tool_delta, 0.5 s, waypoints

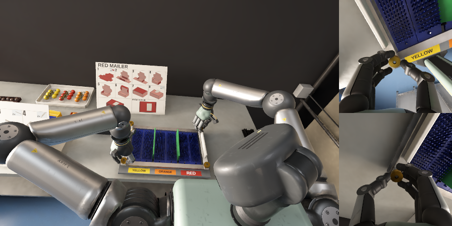R 266 763 716, 0 100 -7, -85 -3 -52, 23, tips 0 -19 145, 23 11 145, 0 22 148, -23 11 145. L -126 756 477, -1 100 8, 87 4 -49, 27, tips 0 20 145, 23 -10 144, 0 -24 148, -23 -14 145. Base. Camera 806, 7 68 73, 99 -11 0

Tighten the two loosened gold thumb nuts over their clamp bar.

R500500500500500500486t500507497i500500500m500490497r500500500 L523486464504496434511t500508499i500485502m500497499r500489501 B500500500
